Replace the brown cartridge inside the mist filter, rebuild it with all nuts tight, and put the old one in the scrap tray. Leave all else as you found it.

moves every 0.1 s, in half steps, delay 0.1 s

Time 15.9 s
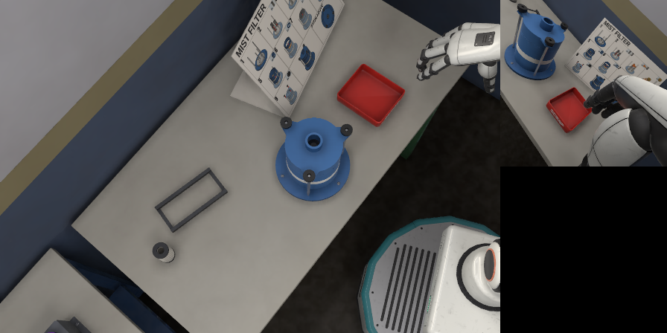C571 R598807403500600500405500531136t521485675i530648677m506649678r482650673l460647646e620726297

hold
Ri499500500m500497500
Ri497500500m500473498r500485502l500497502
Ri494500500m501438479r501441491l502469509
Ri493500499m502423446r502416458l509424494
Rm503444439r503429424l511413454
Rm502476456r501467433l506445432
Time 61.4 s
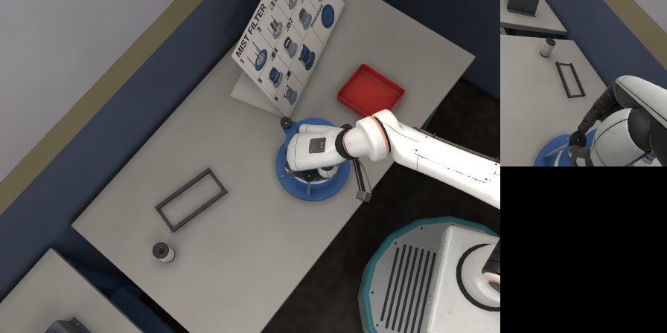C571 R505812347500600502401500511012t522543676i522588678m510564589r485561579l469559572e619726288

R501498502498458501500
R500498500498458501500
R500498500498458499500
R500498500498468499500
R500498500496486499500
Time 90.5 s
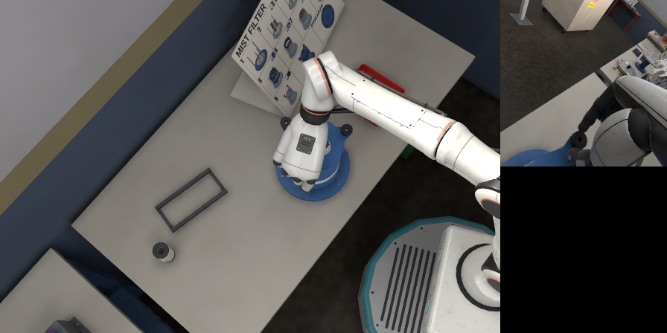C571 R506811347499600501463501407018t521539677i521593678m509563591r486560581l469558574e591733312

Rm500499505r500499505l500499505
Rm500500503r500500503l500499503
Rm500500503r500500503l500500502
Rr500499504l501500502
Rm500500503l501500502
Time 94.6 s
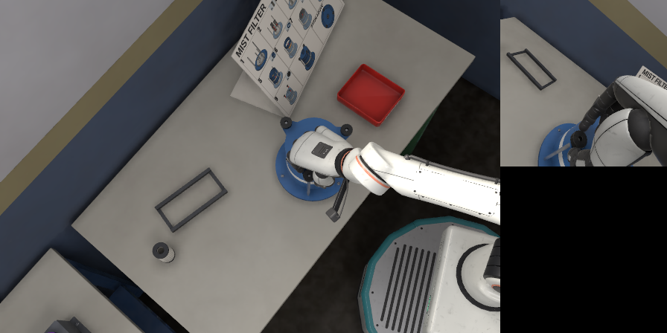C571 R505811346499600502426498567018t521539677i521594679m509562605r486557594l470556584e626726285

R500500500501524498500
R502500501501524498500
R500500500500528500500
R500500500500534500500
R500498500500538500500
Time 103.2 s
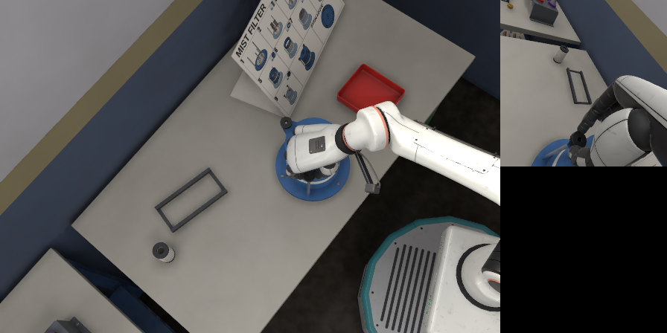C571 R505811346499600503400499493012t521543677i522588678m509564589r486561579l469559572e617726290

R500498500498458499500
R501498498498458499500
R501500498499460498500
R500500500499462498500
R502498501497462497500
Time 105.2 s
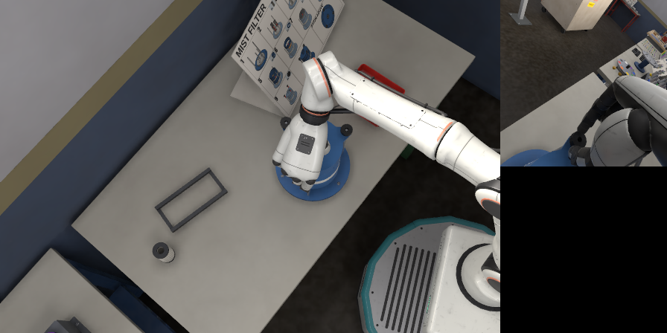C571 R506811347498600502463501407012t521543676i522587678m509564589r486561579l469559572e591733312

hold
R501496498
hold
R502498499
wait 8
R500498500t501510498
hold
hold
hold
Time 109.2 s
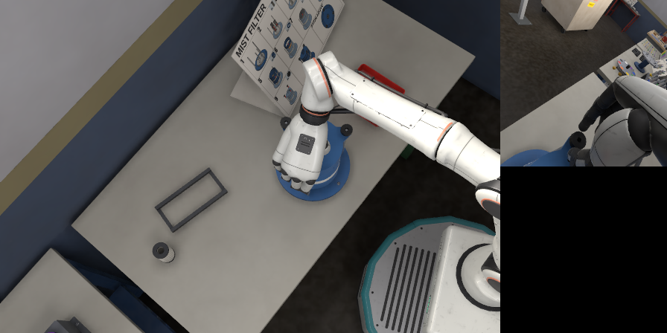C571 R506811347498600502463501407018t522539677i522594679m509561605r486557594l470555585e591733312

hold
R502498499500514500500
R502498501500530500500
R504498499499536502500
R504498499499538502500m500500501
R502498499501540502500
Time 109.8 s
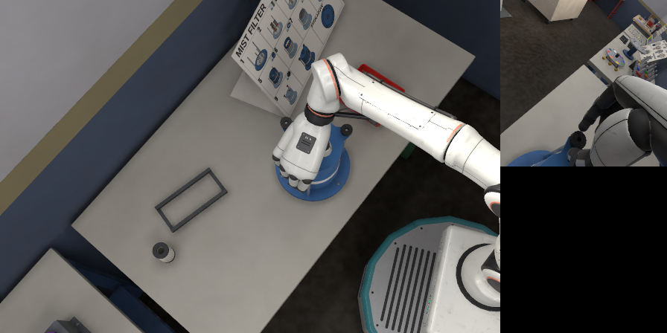C571 R506811346499600501444500417018t522539677i522594679m509561605r486557594l470555585e597730308

R502498499501540502500
R502498499501538502500
R502498499501538502500
R502498499501540502500
R502496499501540502500
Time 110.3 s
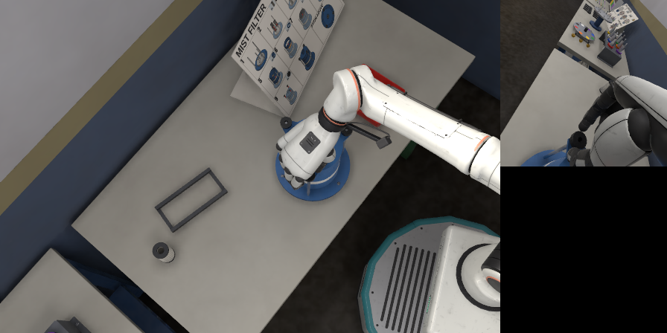C571 R506811346499600502417500444017t522539677i522594679m509561605r486557594l470555585e606727300

R502496499501538502500
R502498499501538502500
R502500499501538502500
R502498499501538502500
R502498499501542502500
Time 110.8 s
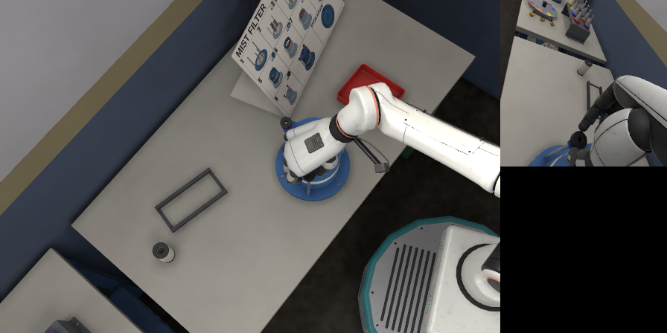C571 R506811346499600502403500477017t522539677i522594679m509561605r486557594l470555585e615726292

R502498501501544502500
R502498499502546501500
R502498499502546501500
R501498498501538502500
R500498500501530502500
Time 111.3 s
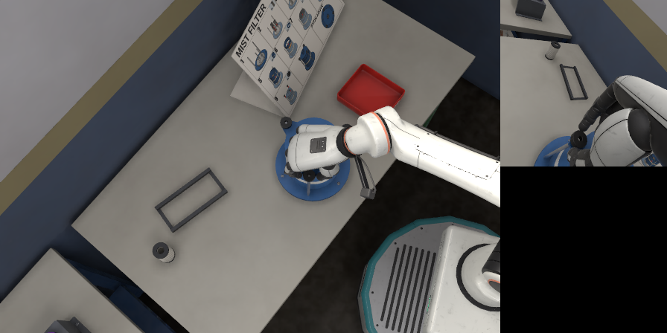C571 R506811346499600502402499520017t522539677i522594679m509561605r486557594l470555585e622726286

R500498500502526501500
R501498498502524501500
R500498500500524500500
R500500500500524500500
R502500501502524499500
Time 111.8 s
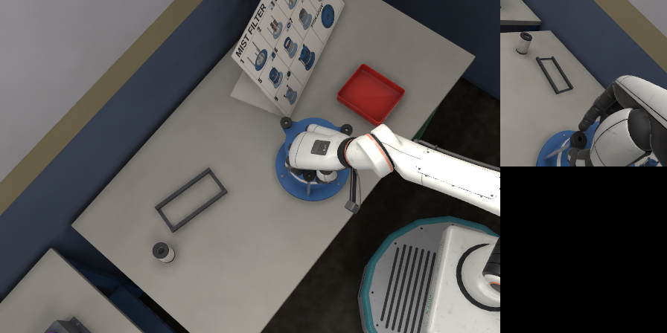C571 R505811346499600502410498544017t522539677i522594679m509561605r486557594l470555585e625726285

R502498499502524499500
R500498500500524500500
R500500500500524500500
R500500500500524500500
R502500501500524500500
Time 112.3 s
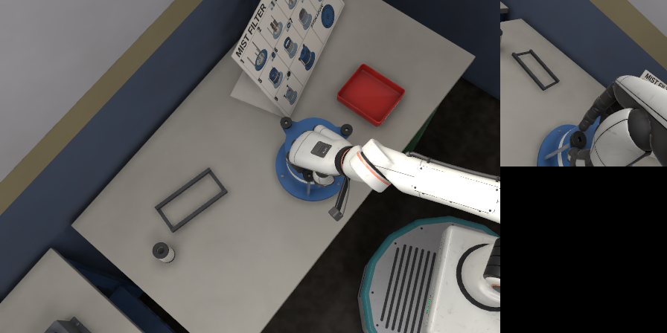C571 R505811346499600502423498563017t522539677i522594679m509561605r486557594l470555585e626726285

R502500501500524500500
R500500500500524500500
R500500500501526498500
R500500500501532498500
R500498500500538500500
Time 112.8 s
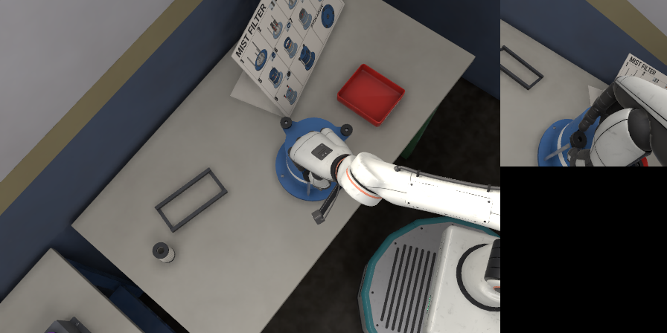C571 R505811347500600502441498581017t522539677i522594679m509561605r486557594l470555585e624726287

R500498500500540500500
R502500499500540500500
R501500498501538498500
R500500500501538498500
R500500500501536498500
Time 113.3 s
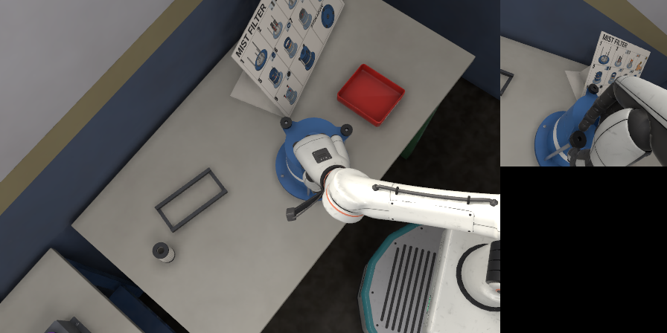C571 R505811347499600502475498597017t522539677i522594679m509561605r486557594l470555585e616726289

R502500501498536499500
R502500501498536499500
R500502500499536498500
R501502498499538498500
R501500498498538499500
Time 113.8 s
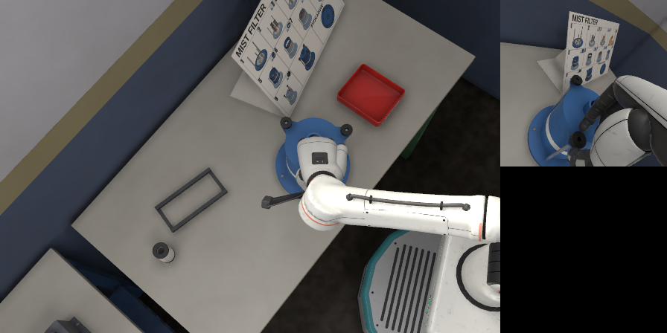C571 R505811347499600502510498599017t522539677i522594679m509561605r486557594l470555585e605727291

R500500500498536499500
R502500501499534498500
R502502501499522498500
hold
hold
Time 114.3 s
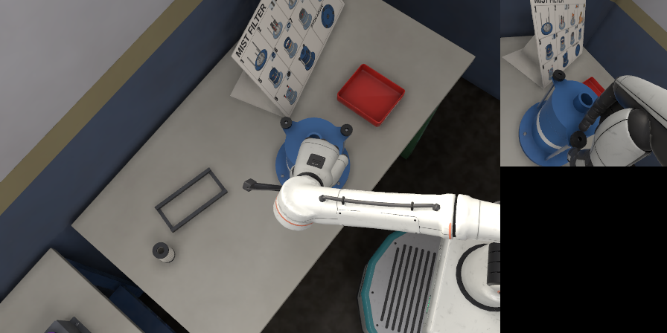C571 R504811347500600502538498593017t522539677i522594679m509561605r486557594l470555585e597728293

R504498499
hold
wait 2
Rt500506500i500493500
hold
Ri501492500
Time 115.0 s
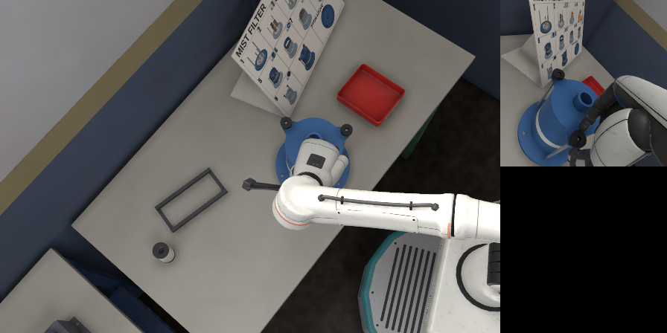C571 R505811347500600501537499593013t522542677i522591679m509561605r486557594l470555585e597728293

Rt500501500i501496499
Rt500504499i501492498m500500499r500500499l500500499
Rt500508497i501489496m500500496r500500496l500500497
Rt500511497i501487496m500499495l501500496
Rm500500495r500500496l501501496
Rm500500495r500500496l501501496
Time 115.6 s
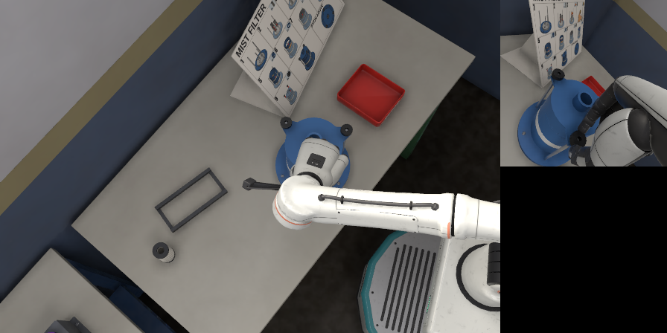C571 R505811347500600501538499593010t521544676i522589678m509561602r486557590l470555581e597728293

Rm500500495r500500496l501501496
R502498501m500500496r500501496
Rm500500496r500501496l500501497
Rm500500496r500501496l500501497
hold
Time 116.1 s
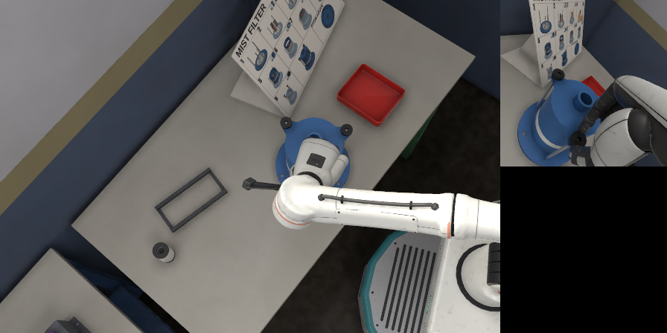C571 R505811347500600501538499593010t521544677i522588678m509562595r486557584l470557576e597728293

Rm500500496r499501497l500501497
hold
Rm500501497r499502498l500501498
hold
Rm500502499r500502499l500501500
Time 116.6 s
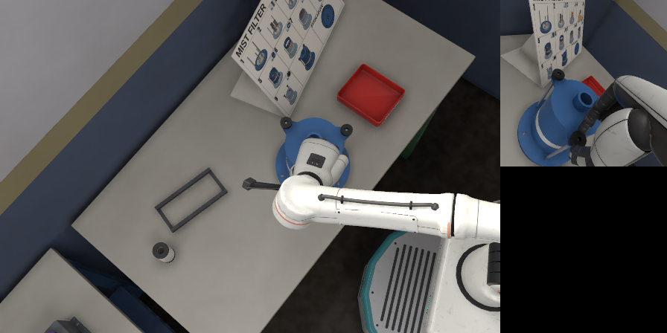C571 R505811347500600501538499593011t521544677i522588678m509564589r486560580l469559572e597728293

hold
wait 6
R502498501500492500500
R502498501500476500500
R502498501500466500500
R502498501502462501500
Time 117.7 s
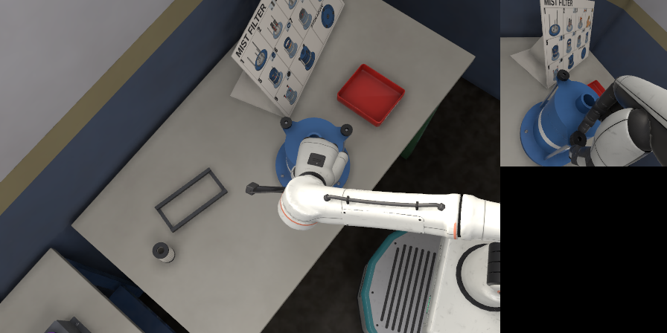C571 R505811347501600501523499597011t521544677i522588678m509564589r486560580l469559572e602727292

R504496499501462502500
R504496499499464502500
R502496501500464500500
R502496501502462501500
R502498501501462502500
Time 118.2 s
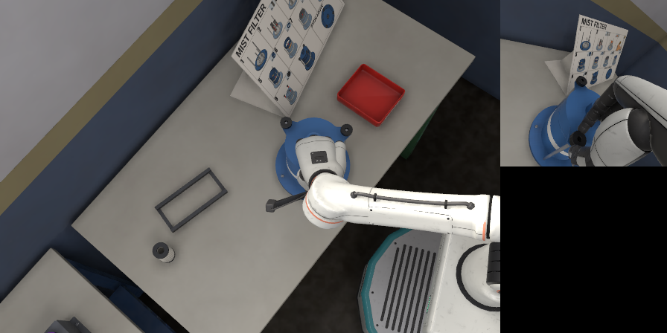C571 R505811347501600502487498599011t522544677i522588678m509564589r486560580l469559572e613726290

R502496501499464502500
R502496501500464500500
R502496501500464500500
R502496499499464502500
R502496499501466502500
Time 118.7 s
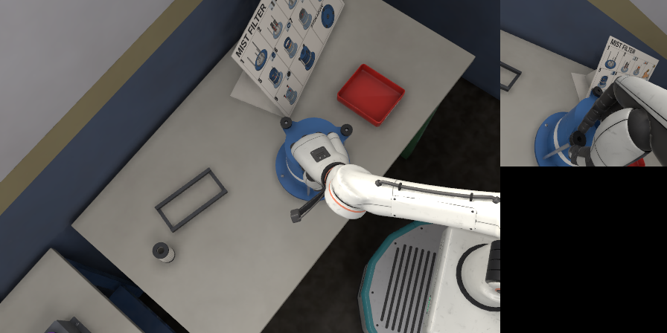C571 R505811347501600502453499588011t522544677i522588678m509564589r486560580l469559572e621726288

R502496501501470502500
R502496501499472502500
R502496501499472502500
R502496501499474502500
R502496501500474500500
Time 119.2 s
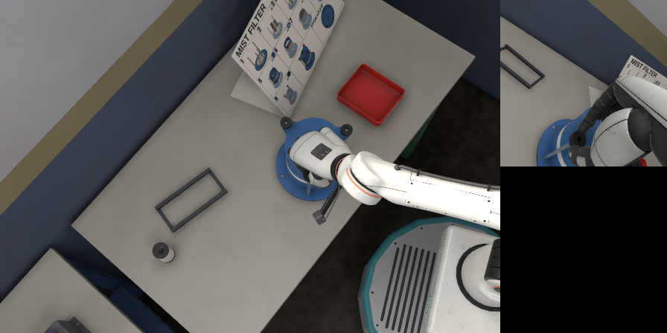C571 R505811347500600502431498572011t522544677i522588678m509564589r486560580l469559572e625726286

R502496501500472500500
R502496501499472502500
R502496501499472502500
R502496501500474500500
R502496501500474500500
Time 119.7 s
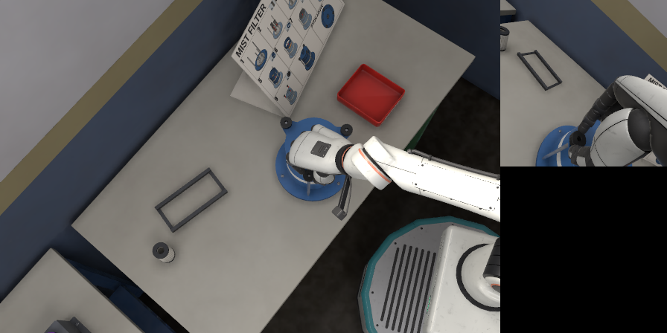C571 R505811347500600503414498551011t522544677i522588678m509564589r486560580l469559572e626726285

R502496501498474501500
R502496501498474501500
R500496500500474500500
R500496500500474500500
R502496501498474499500
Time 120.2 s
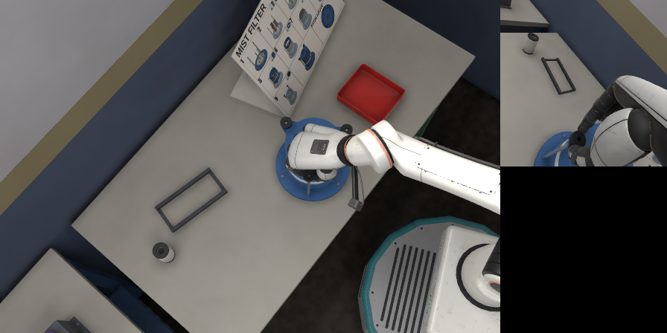C571 R505811347499600503404498528011t522544677i522588678m509564589r486560580l469559572e623726285

R502498501498474499500
R500498500498468499500
R502496501498462499500
R502498501498458499500
R500498500498456499500
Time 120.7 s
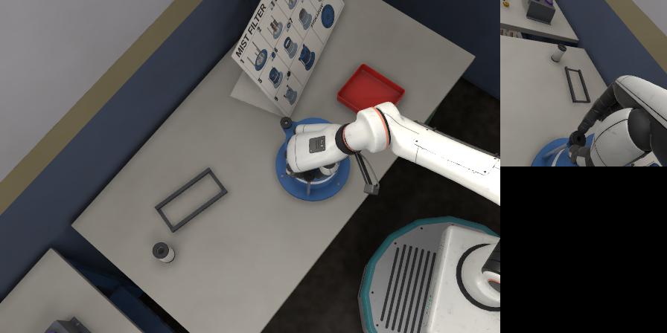C571 R505811347499600503400499496011t522544677i522588678m509564589r486560580l469559572e618726289

R500498500498456499500
R500498500498458499500
R501498498498460499500
R501498498498462499500
R500498500499462498500
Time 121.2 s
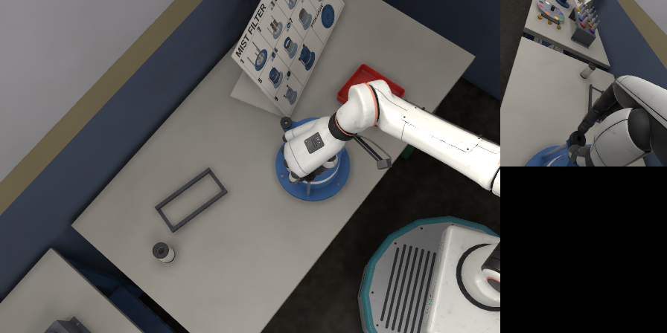C571 R506811347498600503410499457011t522543677i522588678m509564589r486560580l469559572e610726297

R502498501499462498500
R502498499499460498500
R502498499499460498500
R500498500497462497500
R500498500497462497500
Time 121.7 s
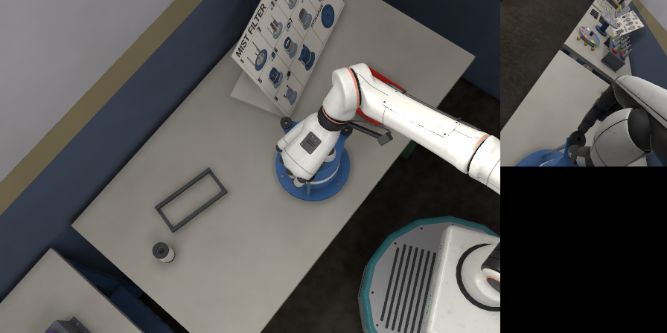C571 R506811347497600503431500427011t522543677i522588678m509564589r486560580l469559572e601729305

R502498499499462498500
R502498499499462498500
R501500498499462498500
R501500498499468496500
R501498498499482496500
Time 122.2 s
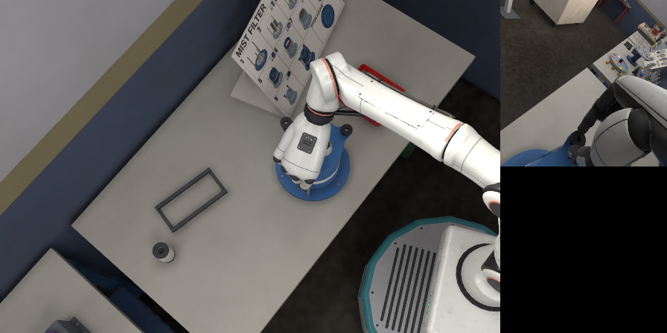C571 R506811347497600502460501408011t522543677i522588678m509564589r486560580l469559572e592733311

R501498498499494498500
hold
hold
R502498499500500500500
Rt498510497r499501499
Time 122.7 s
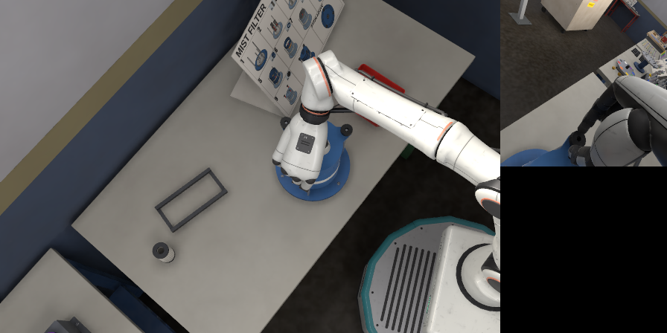C571 R506811347498600502463501407011t522543677i522588678m509564589r486560580l469559572e591733312

R502496499
hold
hold
R502498499
hold
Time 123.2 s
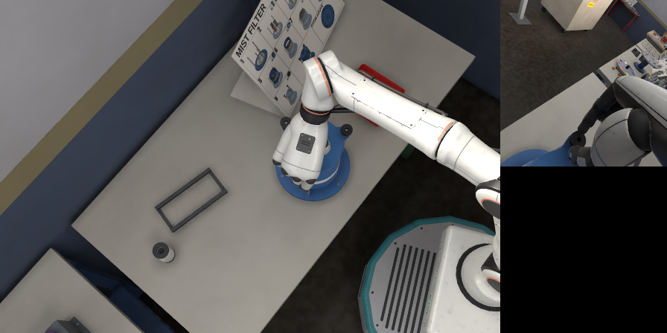C571 R506811347498600501463501407012t521543677i522588678m509564589r485561579l469559572e591733312

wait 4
Rt501511497i502489497
hold
hold
R500498500
hold
hold
R502498499
hold
hold
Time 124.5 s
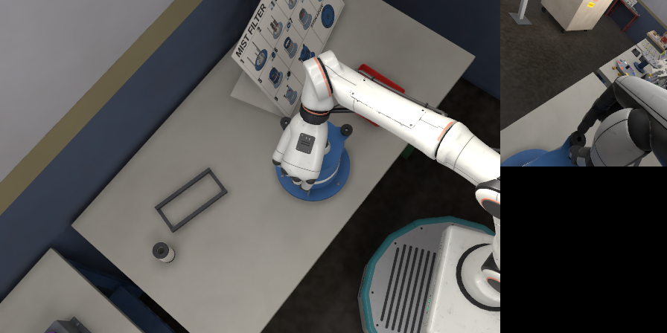C571 R506811347498600501463501407014t521541677i522589679m509564589r485561579l469559572e591733312

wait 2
Rt501507498i501492498
Rt500502500i500498500
Rt500499500i500501500
Rt500499500i500501500
Rt500498500i500502500
Rt500498500i500502500
Rt500497500i500504500
Rt500498500m500500503r500499502l500499502
Rt500499500i499503500m500498509r501496505l500500505
Rm500499506r500498508l501498505
Rm500499510r500499505l501497508
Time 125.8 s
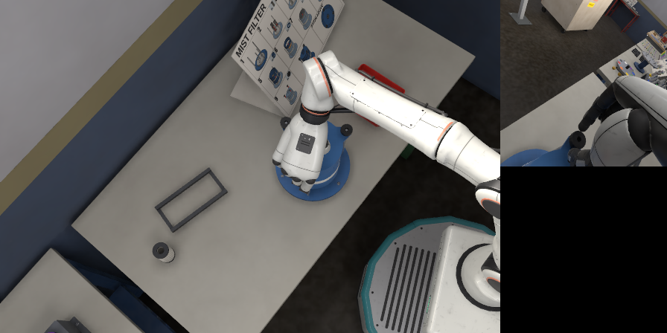C571 R506811347498600502463501407019t521538677i522594679m509562595r486558583l468559576e591733312

Rm499500508r500500503
Rt500501500r500500503l500500502
Rl501500503
Ri500499499m500500502r500500503
Rr500500503l501500502
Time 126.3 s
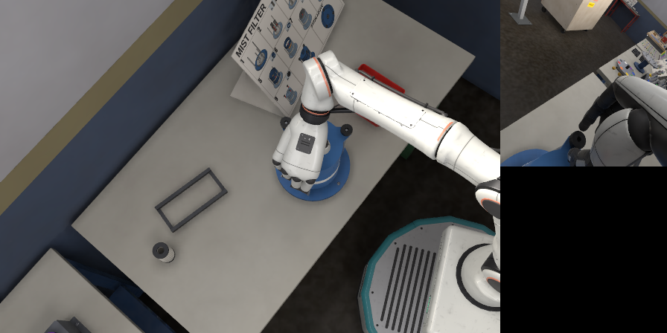C571 R506811347498600502463501407018t521539677i522595679m509562604r486558590l469556583e591733312

Rr500500503l501499501
Rm500500501r500500503
hold
hold
R502498499500504500500
R502498499500518500500
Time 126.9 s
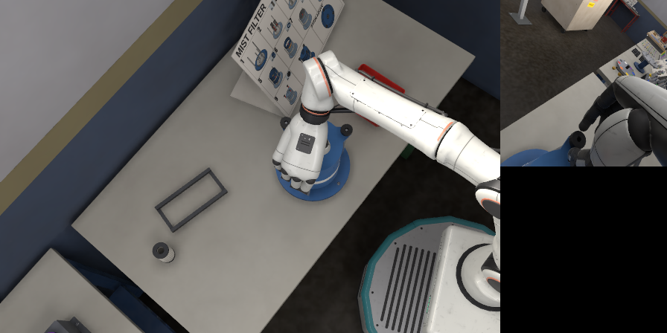C571 R506811347498600502462501408018t521539677i522594678m509562605r486557594l470555584e592733312

R502498499499532502500
R504498499499538502500
R504498499499538502500
R502498499501538502500
R502498499501538502500
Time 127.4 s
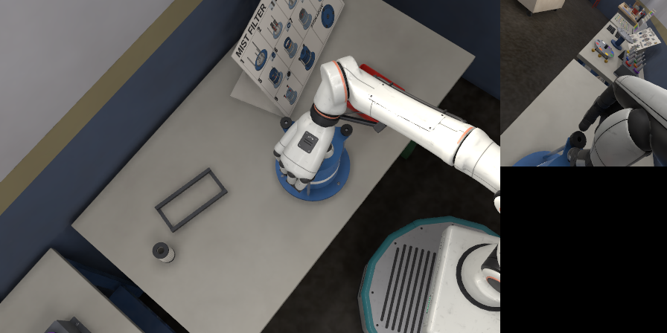C571 R506811347498600502433500426018t521539677i522594678m509562605r486557594l470555584e600729306

R502498499501538502500
R504498501501540502500
R504498499501538502500
R502498499501538502500
R502498499501538502500
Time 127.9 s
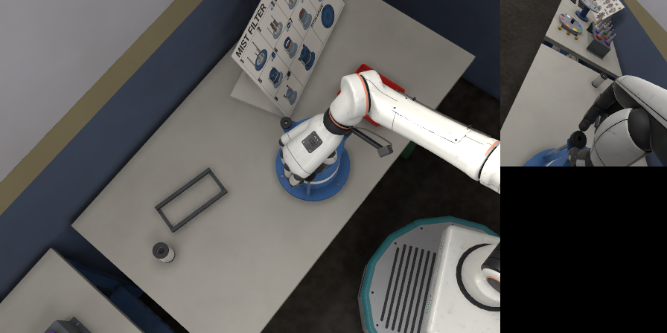C571 R506811346499600502411500455018t521539677i522594678m509562605r486557594l470555584e608727298

R502496499501538502500
R502498499501538502500
R501498498501540502500
R501498498502542501500
R502498499502544501500
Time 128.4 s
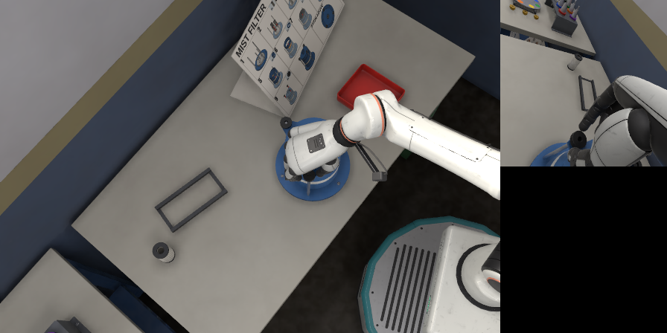C571 R506811346499600502400499491018t521539677i522594678m509562605r486557594l470555584e617726290

R502498499501546502500
R501498498501544502500
R501498498502538501500
R501498498502530501500
R500498500502526501500
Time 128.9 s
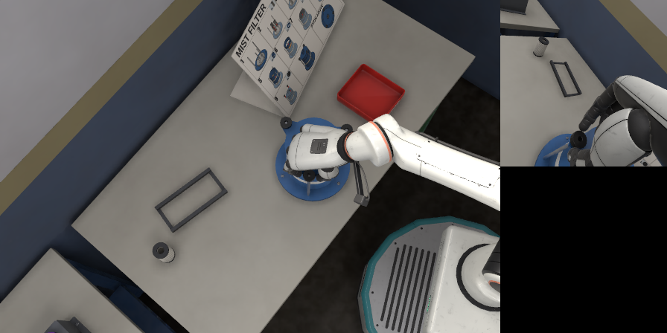C571 R505811346499600502404499529018t521539677i522594678m509562605r486557594l470555584e624726285

R500500500502524501500
R500498500500524500500
R502498499500524500500
R500498500502524501500
R500500500502524501500
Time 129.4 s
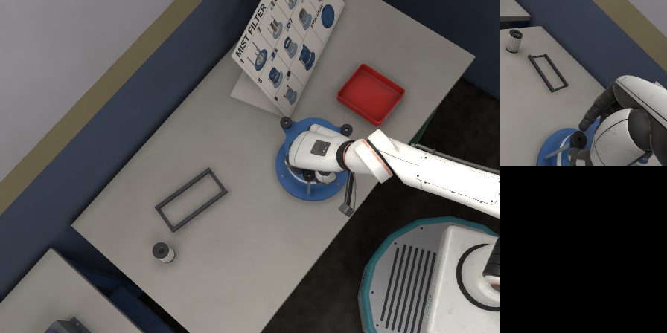C571 R505811346499600503414498551018t521539677i522594678m509562605r486557594l470555584e626726285

R500500500500524500500
R502500501500524500500
R500498500500524500500
R500500500500524500500
R500500500501524498500
